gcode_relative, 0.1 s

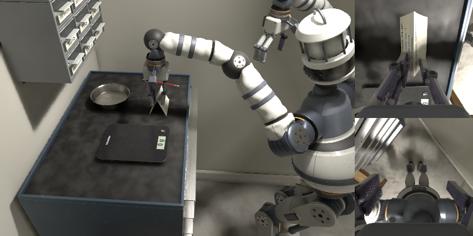R 279 36 185, 0 0 -100, 0 -100 0, 120. L 468 415 63, 0 -1 -100, -73 -68 1, 24. Camera -225 930 685, 58 -51 -64, -66 -75 0

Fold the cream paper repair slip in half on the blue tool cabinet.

T2 G91 G1 X0.3 Y-0.3 Z0.5 A0.2 B-0.2 C0.0 S13.9
